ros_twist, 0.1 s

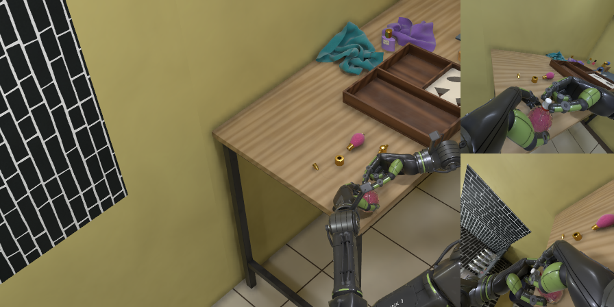R 478 21 87, -1 98 -21, 100 1 0, 2, tips 15 35 125, 15 60 126, 7 43 74, -10 40 66, -22 39 60. L 478 33 34, -13 -78 -62, -99 17 0, 49, tips 15 -14 124, 24 -77 125, 6 -80 125, -10 -43 56, -22 -42 51. Base. Camera -341 1044 1484, 59 -42 -69, -66 -74 -12

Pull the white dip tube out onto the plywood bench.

right_twist: {linear: {x: 0.000, y: 0.000, z: 0.000}, angular: {x: 0.00, y: 0.00, z: 0.00}}
right_gripper: {position: 0.000}
right_thumb: {thumb_x: 0.000, thumb_y: 0.036, thumb_z: -0.014}
right_index: {index_x: 0.005, index_y: -0.031, index_z: -0.014}
right_middle: {middle_x: 0.005, middle_y: 0.000, middle_z: -0.021}
right_ring: {ring_x: 0.000, ring_y: -0.001, ring_z: -0.017}
right_little: {little_x: 0.008, little_y: 0.000, little_z: -0.022}
left_twist: {linear: {x: 0.000, y: 0.000, z: 0.000}, angular: {x: 0.00, y: 0.00, z: 0.00}}
left_gripper: {position: 0.034}
left_thumb: {thumb_x: 0.000, thumb_y: 0.000, thumb_z: 0.000}
left_index: {index_x: 0.000, index_y: 0.000, index_z: 0.000}
left_middle: {middle_x: 0.000, middle_y: 0.000, middle_z: 0.000}
left_ring: {ring_x: 0.000, ring_y: 0.000, ring_z: 0.000}
left_little: {little_x: 0.000, little_y: 0.000, little_z: 0.000}
cmd_vel: {linear: {x: 0.000, y: 0.000}, angular: {z: 0.00}}
